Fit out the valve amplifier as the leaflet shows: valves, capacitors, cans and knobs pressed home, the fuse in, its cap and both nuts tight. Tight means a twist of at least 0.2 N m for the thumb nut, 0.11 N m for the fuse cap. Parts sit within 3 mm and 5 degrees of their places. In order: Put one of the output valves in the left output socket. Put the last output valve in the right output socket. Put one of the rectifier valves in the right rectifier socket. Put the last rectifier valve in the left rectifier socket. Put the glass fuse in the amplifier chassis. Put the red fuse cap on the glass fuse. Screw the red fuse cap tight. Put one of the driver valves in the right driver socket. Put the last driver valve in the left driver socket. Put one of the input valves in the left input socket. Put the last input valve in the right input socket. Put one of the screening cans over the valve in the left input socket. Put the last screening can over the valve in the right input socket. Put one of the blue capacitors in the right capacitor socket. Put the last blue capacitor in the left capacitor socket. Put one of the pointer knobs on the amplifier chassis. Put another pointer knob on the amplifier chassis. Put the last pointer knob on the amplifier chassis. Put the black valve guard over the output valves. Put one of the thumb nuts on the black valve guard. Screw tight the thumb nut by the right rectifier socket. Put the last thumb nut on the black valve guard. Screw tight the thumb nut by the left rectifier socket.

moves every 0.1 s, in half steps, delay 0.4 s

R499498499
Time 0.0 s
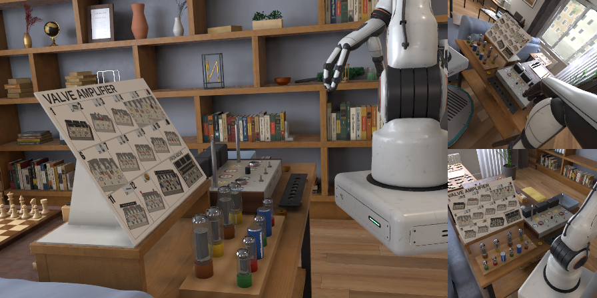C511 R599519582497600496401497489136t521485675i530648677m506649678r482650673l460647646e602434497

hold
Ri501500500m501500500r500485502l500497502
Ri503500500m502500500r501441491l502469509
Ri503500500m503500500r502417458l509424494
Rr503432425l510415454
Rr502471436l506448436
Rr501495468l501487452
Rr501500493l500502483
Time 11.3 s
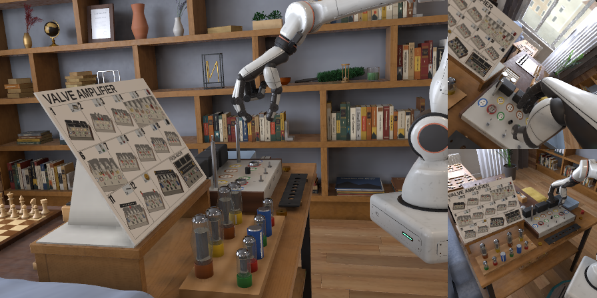C511 R520535554497600497402497521040t522537676i534598678m508598678r486557593l470555584e648462510

R473500408
R473500408499502501500
R473502408499504501500
R473506408497504500500
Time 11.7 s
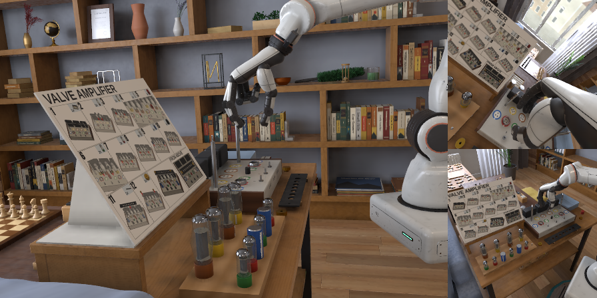C511 R513535533496600498403497522042t521535676i534598678m509598678r486557594l470555584e651462515

R473508411497504500500
R473514411497504500500
R473518411497504500500
R473522411499504501500
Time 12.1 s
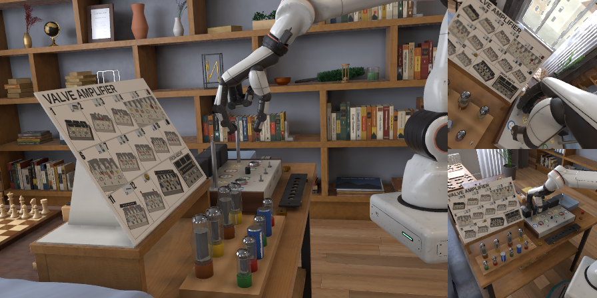C511 R507535513496600499403497525042t521535676i534598678m509598678r486557594l470555584e646461521

R475524415499506501500
R477522425497506500500
R480518436497504500500
R485514451
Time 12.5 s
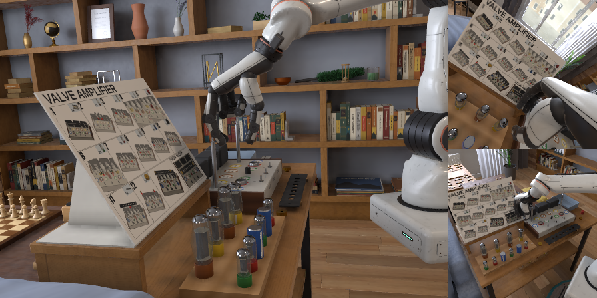C511 R501539493496600499404497529042t521535676i534598678m509598678r486557594l470555584e635460521

R491510468499502501500
R497504486
R500500497
hold
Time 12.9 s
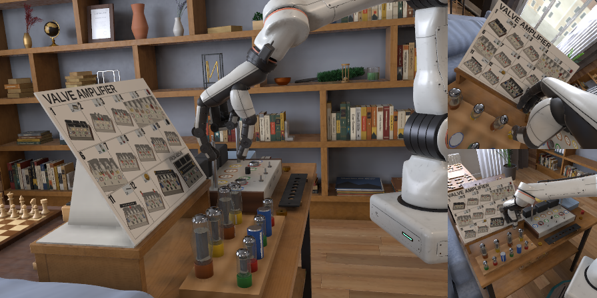C511 R496544477496600499406497533042t521535676i534598678m509598678r486557594l470555584e623460516

hold
hold
hold
R503498503
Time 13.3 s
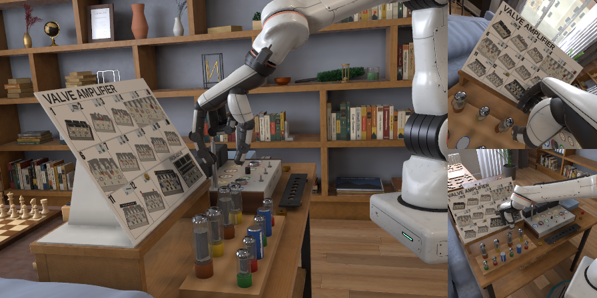C511 R494545473496600498406497534042t521535676i534598678m509598678r486557594l470555584e620460515

hold
hold
hold
hold
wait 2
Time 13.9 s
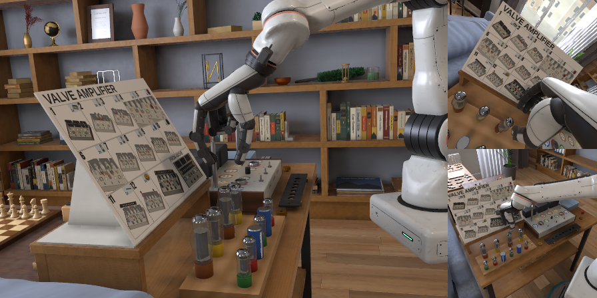C511 R495545474496600498406497534042t521535676i534598678m509598678r486557594l470555584e620460515

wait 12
R500508503500498500500
R499520504500494500500
R497532503500492500500
R496540502499490501500
R497546503499492501500
R497546503500494500500
R499540501
R501534501
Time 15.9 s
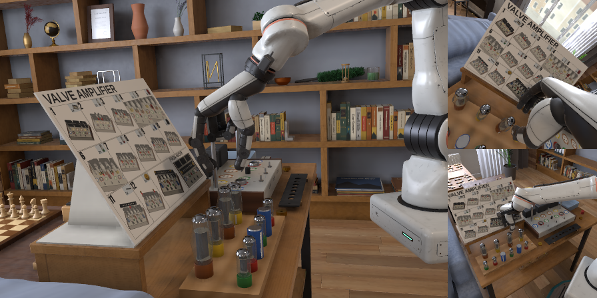C511 R494549474496600498405497530042t521535676i534598678m509598678r486557594l470555584e620460515

R503526503
R501516501499500501500
R501508501
hold
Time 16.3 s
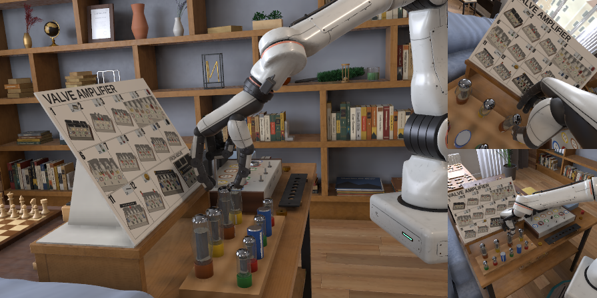C511 R493559474497600498403497525042t521535676i534598678m509598678r486557594l470555584e617461514

hold
hold
Rt500504500i500495500m499495500
hold
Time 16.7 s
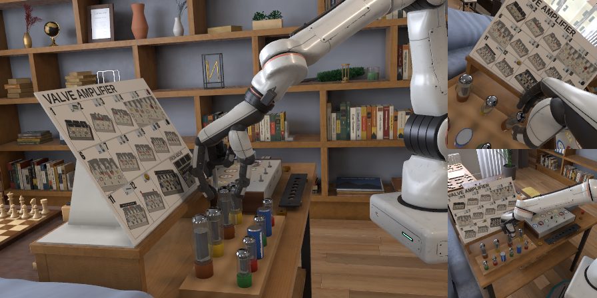C511 R493563474496600498403497525042t521535676i534598678m509598678r486557594l470555584e616461513

Rt500504500i500494500m500495500
Rt500503500i500494500m500495500
Rt500503500i500494500m500495500
Rt500503500i500494500m500495500
R501498501t500499500i500499500m500495500
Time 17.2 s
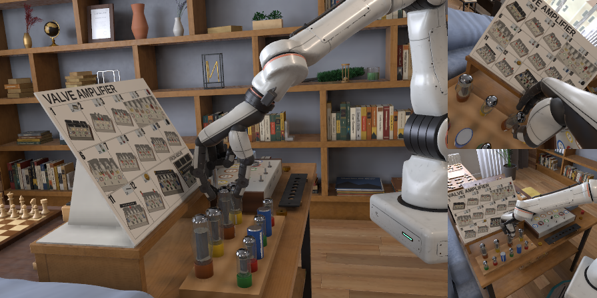C511 R493563474496600498403497525034t522538676i534593678m509593678r486557594l470555584e616461513

Rm500495500
Rt500506499i499496499m500499499r500500499
Rt501515497i499492498m500497498r500500496l500501497
Rt501515497l501500496
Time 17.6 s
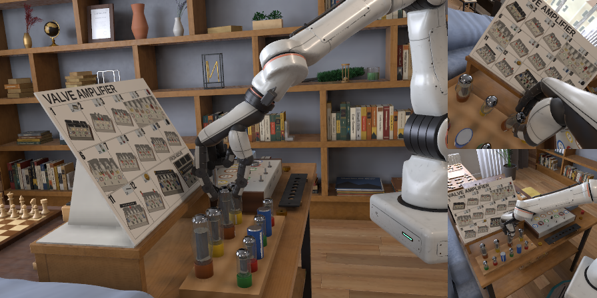C511 R493563474496600498403497525027t522540677i534588679m509588678r486557594l470555584e616461513

Rt501515496i499491497m500494497r500500496l501501496
Rt502516496m500493497r500500496l501501496
R501496501t502517496i498489497m499492497r500500496
R501492501t502518495r500501496l500501497
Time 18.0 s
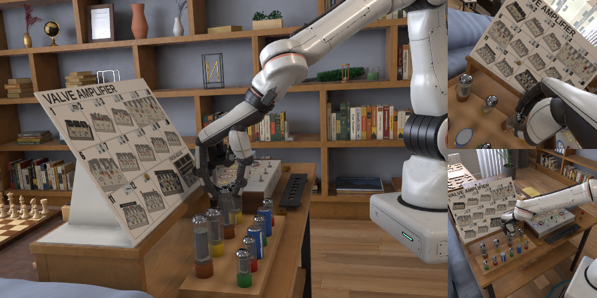C511 R493563474496600498403497525025t521541677i534587678m509587678r486557593l470556584e616461513

R500488503r500501496l500501497
R500486503t502519495r500501496l500501497
R501484501i498489496m500492497r499501496l500501497
R501482501l500501497
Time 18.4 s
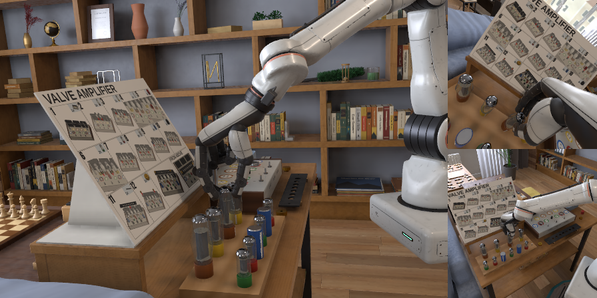C511 R494563474496600498403497525023t521541677i534586678m509586678r486557587l470557578e616461513

R501478501r499502498l500501498
R501474501
R503476500
Rt503519495r500502499
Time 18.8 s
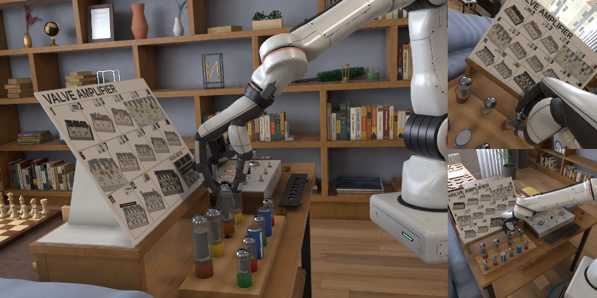C511 R493560474496600498403497525023t521542676i534586678m509586678r486558582l469558574e617461513

hold
hold
hold
R500476503
